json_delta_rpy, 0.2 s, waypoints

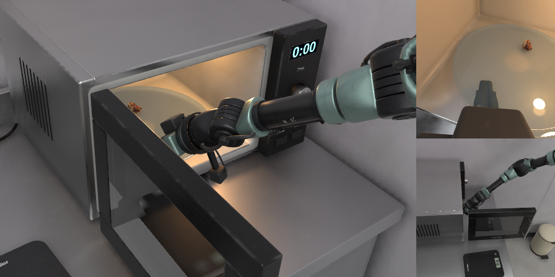R 648 -62 26, 75 19 -63, 25 -97 0, 0. Camera -58 363 652, 63 -51 -58, -60 -80 6

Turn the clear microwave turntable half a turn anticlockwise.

{"arm": {"position": {"x": -15.9, "y": -90.3, "z": -4.3}, "rotation": {"roll": -0.1, "pitch": 0.6, "yaw": -16.1}}}
